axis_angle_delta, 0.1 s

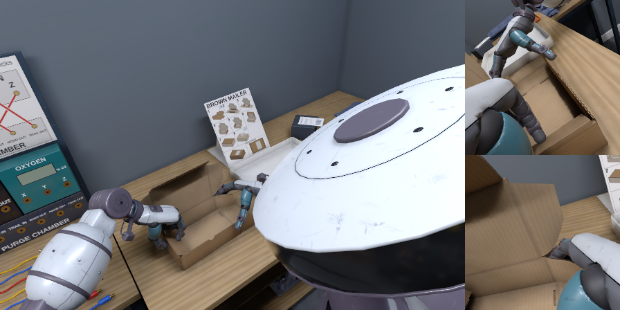R 669 -142 55, 8 76 -64, 98 -18 -9, 119, tips 22 -31 142, 29 147 142, 6 149 142. L 671 67 62, 1 0 -100, -2 100 0, 14, tips 22 -33 152, 23 -82 153, 9 -54 89. Base. Camera 16 202 808, 70 -42 -57, -56 -82 -9

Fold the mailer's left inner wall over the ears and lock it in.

right position: 0.0 0.0 0.0; rotation: -0.78 -0.49 -0.38 0.1; thumb: 0.0 0.1 0.0; index: -0.1 -0.1 0.1; middle: 0.0 0.1 -0.1
left position: -0.1 1.1 -0.1; rotation: -0.03 0.66 0.75 0.1; gripper: 0.7; thumb: 0.0 -0.6 -0.1; index: 0.0 0.3 -0.1; middle: 0.0 0.0 -0.4
base: 0.0 0.0 0.0
